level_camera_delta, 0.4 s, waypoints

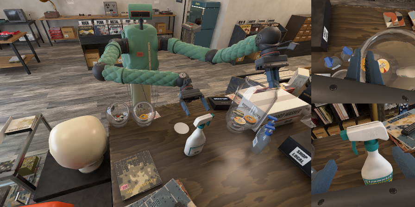R 218 474 527, 30 33 -90, -95 0 -32, 101. L 514 318 524, 11 75 -66, -99 5 -11, 10. Camera 717, 1 63 77, 100 -1 0

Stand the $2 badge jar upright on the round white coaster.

R503383546514469504475 L450496513500530501490
